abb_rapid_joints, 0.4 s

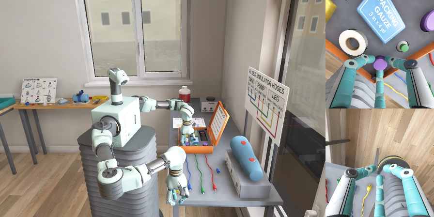R joints 82 59 -82 113 -131 113 17, 445 -305 83, 0 0 -100, -100 -1 0, 21, tips 0 -18 147, 16 9 147, -16 10 147. L joints 66 54 -67 127 -144 126 30, 388 247 59, 0 0 -100, 100 7 0, 28, tips 0 22 146, 19 -10 147, -19 -11 146. Torso joints 290. Base. Camera 633 -1063 828, -28 89 -35, 96 29 -3
T_ROB_R: MoveAbsJ [82.4,58.6,-82.4,113.3,-130.6,113.0,17.0], vmax, fine, tool0;
T_ROB_R: g_MoveTo 20.7;
T_ROB_R: Set_thumb [0.0,-18.1,146.8];
T_ROB_R: Set_index [15.6,9.3,146.5];
T_ROB_R: Set_middle [-16.2,9.5,146.5];
T_ROB_L: MoveAbsJ [65.9,53.7,-66.9,127.5,-143.7,125.8,29.6], vmax, fine, tool0;
T_ROB_L: g_MoveTo 27.9;
T_ROB_L: Set_thumb [0.0,22.3,146.4];
T_ROB_L: Set_index [19.1,-9.9,146.7];
T_ROB_L: Set_middle [-19.2,-10.9,146.3];
Set_torso [290.5];
Set_base [0.0,0.0,0.0];

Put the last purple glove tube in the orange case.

T_ROB_R: g_MoveTo 20.9;
T_ROB_R: Set_thumb [0.0,-18.0,146.8];
T_ROB_R: Set_index [15.9,9.1,146.6];
T_ROB_R: Set_middle [-16.0,9.5,146.6];
T_ROB_L: MoveAbsJ [65.8,53.7,-66.9,127.5,-143.7,125.7,29.7], vmax, fine, tool0;
T_ROB_L: g_MoveTo 31.5;
T_ROB_L: Set_thumb [0.0,24.7,146.6];
T_ROB_L: Set_index [21.3,-11.1,146.9];
T_ROB_L: Set_middle [-21.5,-12.0,146.5];
Set_base [0.1,-0.1,0.0];
